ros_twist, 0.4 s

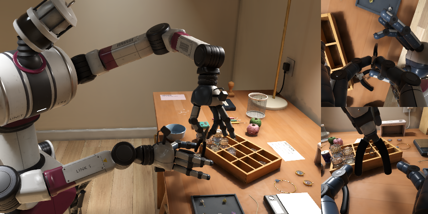R 793 229 73, 57 81 -11, 82 -58 -1, 75, tips 0 -47 145, 23 89 140, 0 46 146, -23 91 139. L 802 249 138, 20 -31 -93, -53 -83 16, 2, tips 0 9 144, 23 -84 143, 0 -10 146, -23 -85 142. Camera 1234 -459 576, -60 70 -39, 76 66 0

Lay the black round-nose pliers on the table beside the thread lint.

right_twist: {linear: {x: 0.000, y: 0.000, z: 0.000}, angular: {x: 0.00, y: 0.00, z: 0.00}}
right_gripper: {position: 0.080}
right_thumb: {thumb_x: 0.000, thumb_y: 0.008, thumb_z: 0.002}
right_index: {index_x: 0.000, index_y: 0.017, index_z: -0.015}
right_middle: {middle_x: 0.000, middle_y: -0.007, middle_z: 0.003}
right_ring: {ring_x: 0.000, ring_y: 0.015, ring_z: -0.013}
left_twist: {linear: {x: 0.000, y: 0.000, z: 0.000}, angular: {x: 0.00, y: 0.00, z: 0.00}}
left_gripper: {position: 0.000}
left_thumb: {thumb_x: 0.000, thumb_y: 0.000, thumb_z: 0.000}
left_index: {index_x: 0.000, index_y: 0.014, index_z: 0.008}
left_middle: {middle_x: 0.000, middle_y: 0.000, middle_z: 0.000}
left_ring: {ring_x: 0.000, ring_y: 0.011, ring_z: 0.006}
